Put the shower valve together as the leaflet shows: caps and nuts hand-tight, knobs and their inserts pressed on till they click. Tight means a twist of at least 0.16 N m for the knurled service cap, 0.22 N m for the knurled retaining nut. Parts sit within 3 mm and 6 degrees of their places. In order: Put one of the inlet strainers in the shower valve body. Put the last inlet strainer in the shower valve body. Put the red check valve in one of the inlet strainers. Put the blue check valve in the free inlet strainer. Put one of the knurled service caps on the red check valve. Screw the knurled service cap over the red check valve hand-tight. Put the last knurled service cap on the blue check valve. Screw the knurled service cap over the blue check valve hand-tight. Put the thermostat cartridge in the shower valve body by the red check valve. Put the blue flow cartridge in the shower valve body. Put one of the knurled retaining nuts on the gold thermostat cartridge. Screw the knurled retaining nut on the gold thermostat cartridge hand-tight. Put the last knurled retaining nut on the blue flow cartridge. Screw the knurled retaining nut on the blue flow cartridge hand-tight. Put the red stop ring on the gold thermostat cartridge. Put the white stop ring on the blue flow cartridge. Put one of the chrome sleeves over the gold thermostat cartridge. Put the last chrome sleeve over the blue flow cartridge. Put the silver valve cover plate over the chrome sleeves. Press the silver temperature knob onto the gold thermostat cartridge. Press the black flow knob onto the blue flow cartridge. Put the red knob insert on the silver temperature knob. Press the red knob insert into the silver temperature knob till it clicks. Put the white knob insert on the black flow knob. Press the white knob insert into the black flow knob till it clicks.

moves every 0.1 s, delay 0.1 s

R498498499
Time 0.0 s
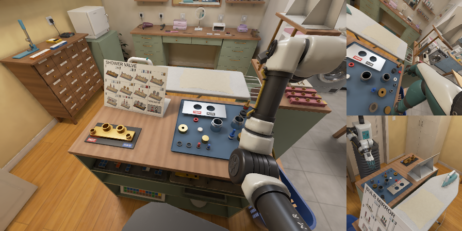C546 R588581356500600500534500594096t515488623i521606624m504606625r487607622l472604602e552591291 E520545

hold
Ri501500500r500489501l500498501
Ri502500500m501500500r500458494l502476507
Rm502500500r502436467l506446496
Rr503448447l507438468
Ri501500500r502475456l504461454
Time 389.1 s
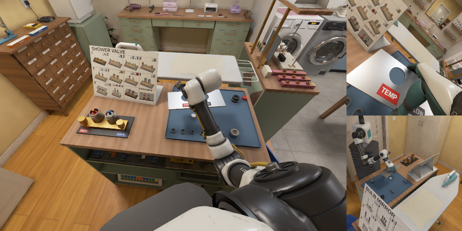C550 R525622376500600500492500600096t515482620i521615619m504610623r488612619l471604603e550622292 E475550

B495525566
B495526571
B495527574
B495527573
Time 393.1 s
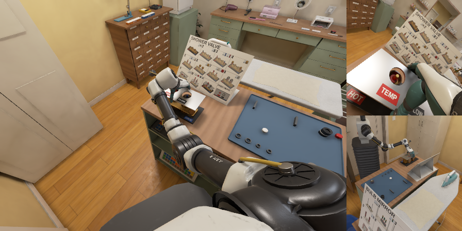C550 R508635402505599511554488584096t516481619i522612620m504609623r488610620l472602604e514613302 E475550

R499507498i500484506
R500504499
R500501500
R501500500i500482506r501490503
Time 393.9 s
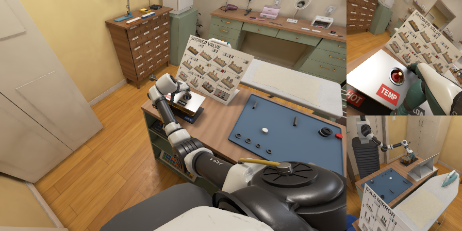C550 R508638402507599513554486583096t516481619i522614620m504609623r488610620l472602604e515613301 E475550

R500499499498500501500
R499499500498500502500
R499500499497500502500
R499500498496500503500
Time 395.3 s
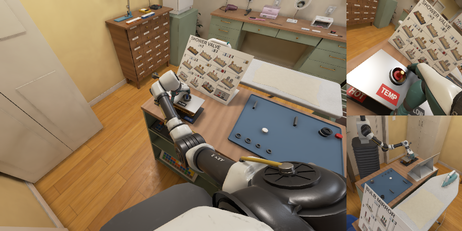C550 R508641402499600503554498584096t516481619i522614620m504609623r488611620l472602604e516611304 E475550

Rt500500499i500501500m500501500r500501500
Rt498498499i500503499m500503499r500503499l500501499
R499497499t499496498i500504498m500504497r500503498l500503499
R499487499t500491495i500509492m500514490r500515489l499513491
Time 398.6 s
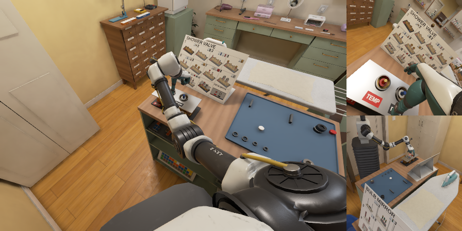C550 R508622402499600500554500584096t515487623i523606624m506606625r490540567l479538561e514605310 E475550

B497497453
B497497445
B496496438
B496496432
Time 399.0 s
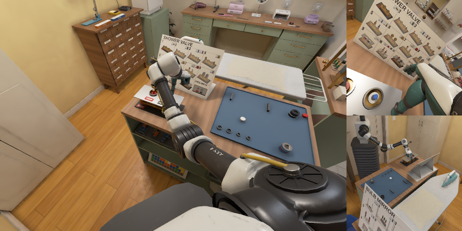C550 R508622402499600500554500584096t515487623i523606624m506606625r490540566l479539560e514605309 E475550

B496496427
B495496423
B495495419
B495495418
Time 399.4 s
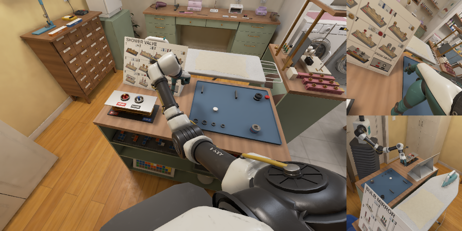C550 R508622402499600500554500584096t515487623i523606624m506606625r490540566l479539560e514605309 E475550

B495495418
B495496420
B495496424
B495496426
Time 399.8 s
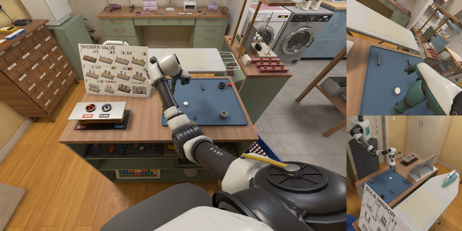C550 R508622402499600500554500584096t515487623i523606624m506606625r490540566l479539560e511605310 E475550

B496496432
B496496437
B497496445
B497497454
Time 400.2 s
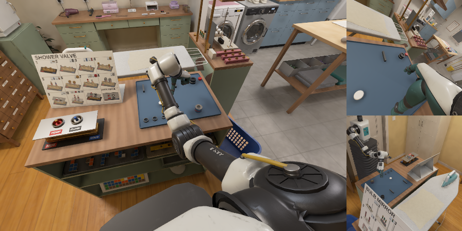C550 R508622402499600500554500584096t515487623i523606624m506606625r490540566l479539560e514605310 E475550

B498498462
B498499471
B499499481
B500499491
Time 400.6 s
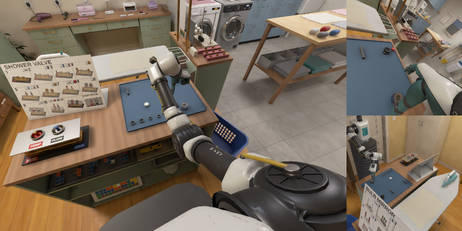C550 R508622402499600500554500584096t515487623i523606624m506606625r490540566l479539560e514605310 E475550

hold
hold
hold
hold
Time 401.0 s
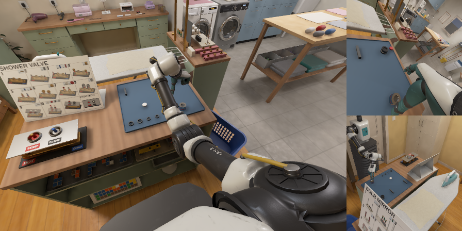C550 R508622402499600500554500584096t515487623i523606624m506606625r490540566l479539560e514605310 E475550

hold
hold
hold
R505498491500495500500t500509501i500486501m500490500
R511500484500491500500t500512501i500483501m500487500
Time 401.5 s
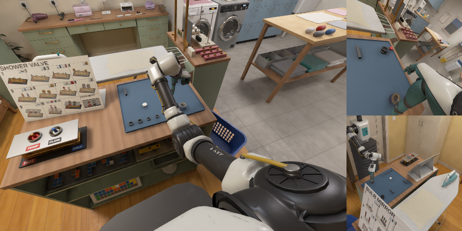C550 R508622402499600500554500584096t515488623i523605624m506606625r490540566l479539560e515606309 E475550

R515510480500489499500t500514501i500485501m500488500
R514522482500489499500m500488500
R508534487i500494500m500489500
R503539494500497500500m500495500
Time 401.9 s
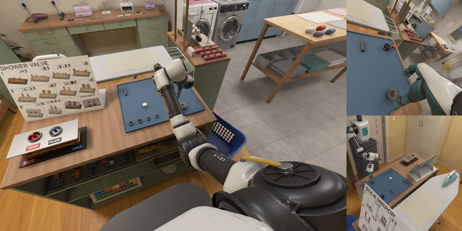C550 R513628395500600500541500591070t515503626i523588625m506590625r490540566l479539560e522615302 E475550

R500535498t500503498m500496500
R499526499t500499500i500498500
R500513499t500508500i500494500m500493499r500500498l500501498
R500505499t500503500i500498500m500499500r500500499l500501500
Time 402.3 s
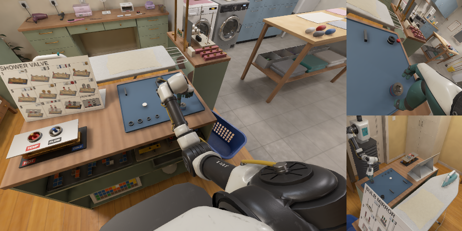C550 R514641395500600500540500592064t515504624i523583625m506584625r490540566l479539560e523618298 E475550

Rt500512500i500496500m500496500r500500498l500501499
Rt500502500i500503500m500503501r500500501l500500501
hold
hold
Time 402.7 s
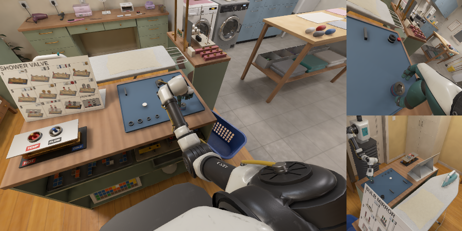C550 R514642395500600500540500592055t515512625i523582625m506583625r490540566l478539560e523618298 E475550

hold
hold
R501509498
R503519498
R503523498
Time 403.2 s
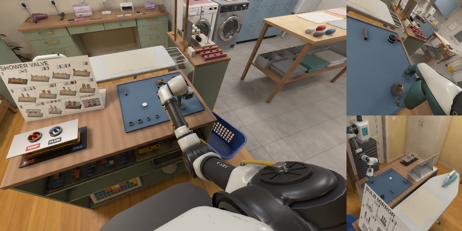C550 R514645395500600500540500592057t515511625i523583625m506584626r490540566l478539560e524619297 E475550

R502518498
R500510498
hold
hold
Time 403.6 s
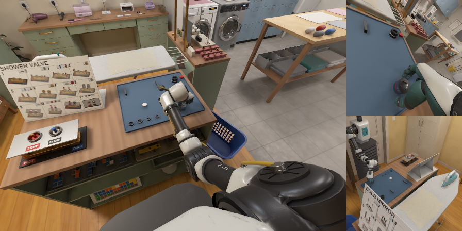C550 R515651395500600500540500592057t515511625i523583625m506584626r490540566l478539560e525620296 E475550

Rt500505500i500495500m500495500
hold
Ri500495500m500495500
Rt500504500i500495500m500495500
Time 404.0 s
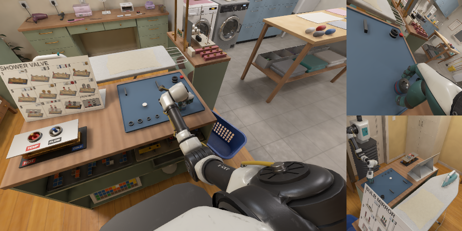C550 R515651395500600500540500592049t515515625i523578625m506579626r490540566l478539560e525620296 E475550

Rt500504500i500495500m500495500
Rt500504500m500495500
Rt500504500i500496500m500494500
Rt500504500i500496500m500494500
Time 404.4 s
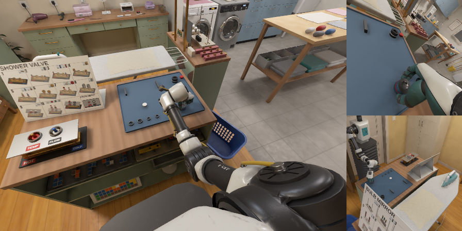C550 R515651395500600500540500592038t515519625i523573625m506573626r490540566l478539560e525620296 E475550

Rt500501500i500496500m500499500
Rt500502499i501500500m500498499
Rt501514497i500495499m500493497r500500499l501500499
Rt502527493i499490497m500487495r500500497l501500497
Rt503534489i498485496m500484494
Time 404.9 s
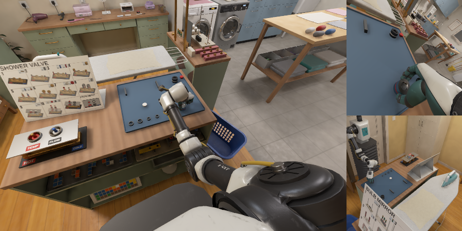C550 R515651395500600500540500592036t515520624i524571625m506571625r490540566l479539559e525620296 E475550

Rt502532490i498485496m500484494r500500497
Ri498485496m499483494r500500497l501500497
hold
Rt503532489r500500497
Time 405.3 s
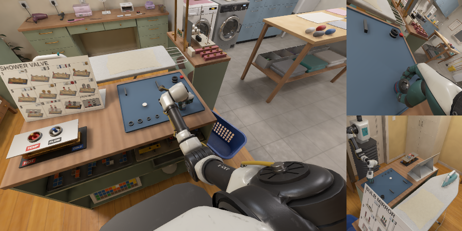C550 R515651395500600500540500592034t515522624i524571625m506571625r490540562l479539556e525620296 E475550

Ri498485496m500483494r500501497l500500498
hold
Rr500501497l500500498
hold
hold
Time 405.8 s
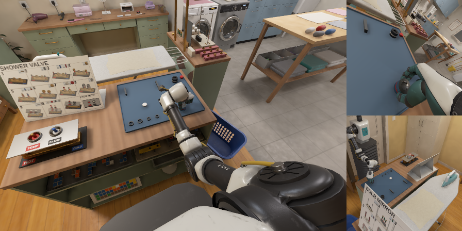C550 R515651395500600500540500592034t515522624i524571625m505571625r490541557l479539553e525620296 E475550

R500487499r500501499l500501499
R500474499
R500459500
R499450499r499501499l500501499
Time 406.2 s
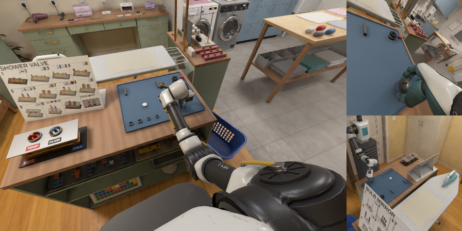C550 R515643395500600500540500592034t515522624i524571625m505571625r490542557l478540552e525619298 E475550

R499446499
R499448499
R500459499
R500471499
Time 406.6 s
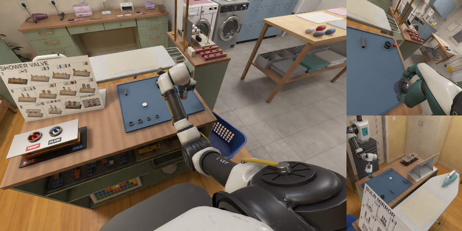C550 R515624395500600500540500592034t515522624i524571625m505571625r490542556l478541551e522614304 E475550

R500485498
R499493498
hold
R499498499
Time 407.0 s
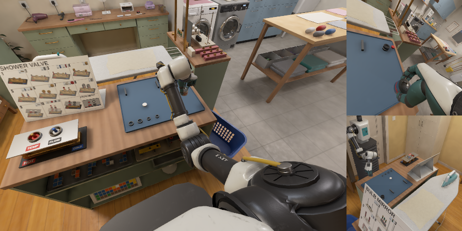C550 R515621395500600500540500592034t515522624i524571625m505571625r490542556l478541551e522613305 E475550

hold
B500500502
B501501509
B502502519
B502502528
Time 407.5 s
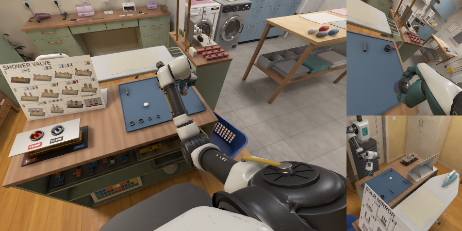C550 R515621395500600500540500592034t515522624i524571625m505571625r490542556l478541551e522612305 E475550

B502503538
B503504546
B504505554
B505505561
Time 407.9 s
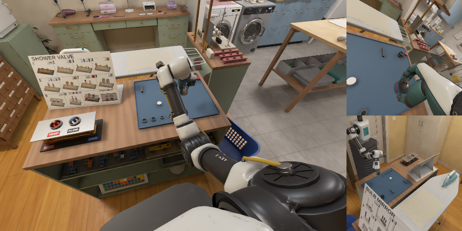C550 R515621395500600500540500592034t515522624i524571625m505571625r490542556l478541551e521612305 E475550

B505506569
B505507574
B506507576
B506507580
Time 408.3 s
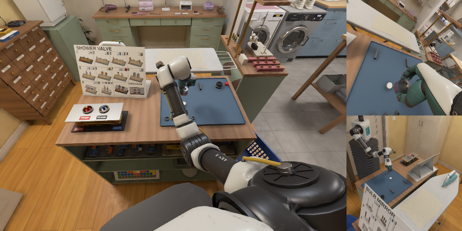C550 R515621395500600500540500592034t515522624i524571625m505571625r490542556l478541551e521612305 E475550

B506507581
B506507582
B505507581
B505507578
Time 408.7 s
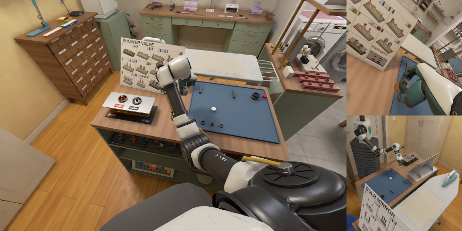C550 R515621395500600500540500592034t515522624i524571625m505571625r490542556l478541551e522612305 E475550

B505507574
B505506570
B505505564
B504505556
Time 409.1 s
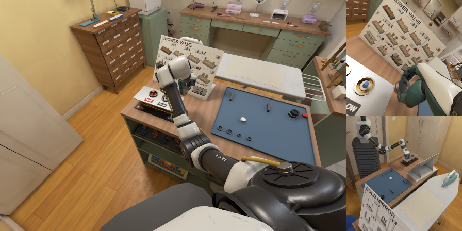C550 R515621395500600500540500592034t515522624i524571625m505571625r490542556l478541551e522613305 E475550

B504505549
B503504540
B502502532
B501501522
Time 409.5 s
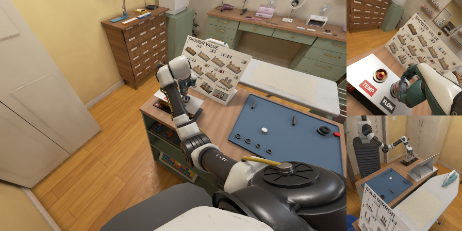C550 R515621395500600500540500592034t515522624i524571625m505571625r490542556l478541551e522613305 E475550

B501501513
hold
hold
hold
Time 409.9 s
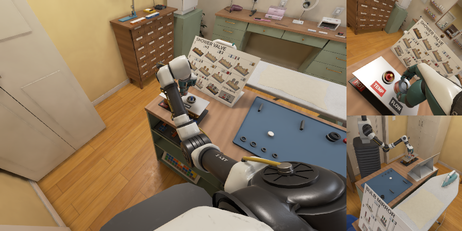C550 R515621395500600500540500592034t515522624i524571625m505571625r490542556l478541551e522613305 E475550

R497498505500498500500
R494498513500495500500
R491498521500492500500
R491498523501491500500
R493501517501493500500
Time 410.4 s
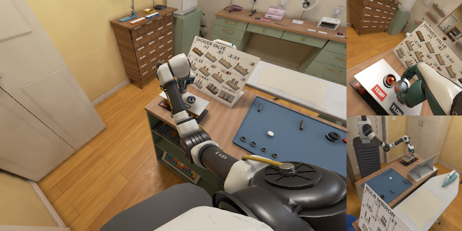C550 R513621401500600500533500594034t515522624i524571625m505571625r490542556l478541551e521609309 E475550

R496503509
R498503502
R499502500
R499501499
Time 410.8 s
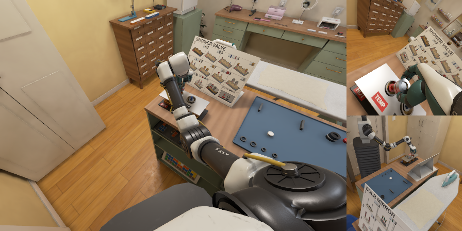C550 R511623405500600500529500596034t515522624i524571625m505571625r490542556l478541551e521608310 E475550

hold
R499499498
hold
Rt502531490i498484496r500501500l500501500
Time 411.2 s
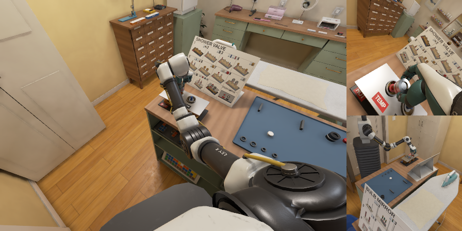C550 R511624405500600500529500596034t515522624i524571625m505571625r490542556l478541551e521608310 E475550

hold
hold
hold
hold
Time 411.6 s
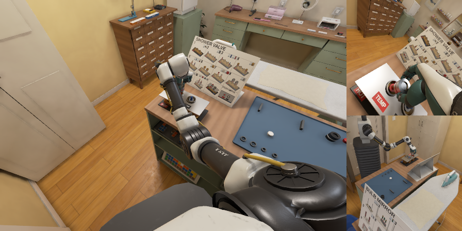C550 R511624405500600500529500596034t515522624i524571625m505571625r490543556l478542551e521608310 E475550

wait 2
R495501501500499501500
R492505503
R493508503499500501500
R497508501
R499509499
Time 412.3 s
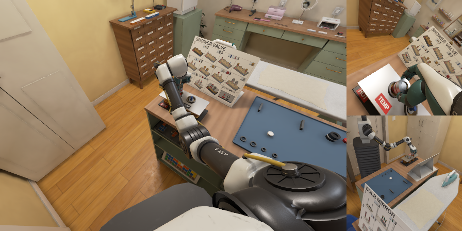C550 R509626406499600499529501596034t515522624i524571625m505571625r490543556l478542551e520607310 E475550

R500510498501500500500
R500510498
R499506498
R499503498
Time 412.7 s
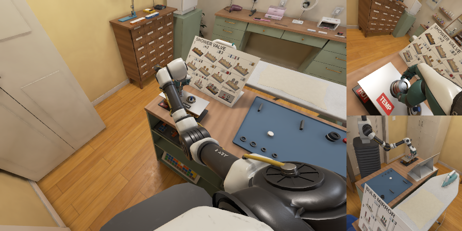C550 R509630406499600500529500596034t514522624i524571625m505571625r490543556l478542551e520609309 E475550

R499504498
R499504498
R499503498
R499501498t504531490m501483495
R499498498
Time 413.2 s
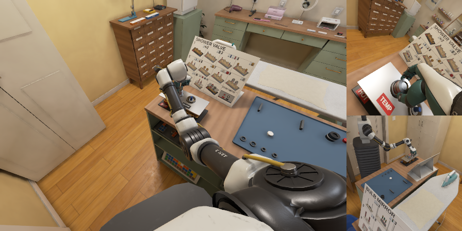C550 R509630407499600501529500596034t514522624i524571625m505571625r490543556l478542551e520609309 E475550

R499496498
R499494498
hold
hold
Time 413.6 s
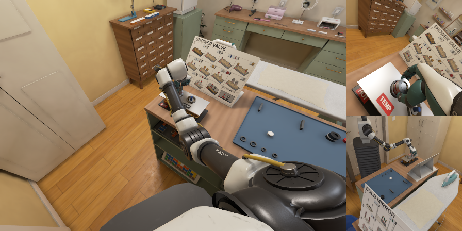C550 R509630406499600500529500596034t515522624i524571625m507572626r490543556l478542551e520609309 E475550

Rt503524494i498487497m499487496
R499495498500499500500t501508499i499496499m500495499
Rt500499500i500501500m500501500
R499494498500500500500t500497500i500503500m501503500
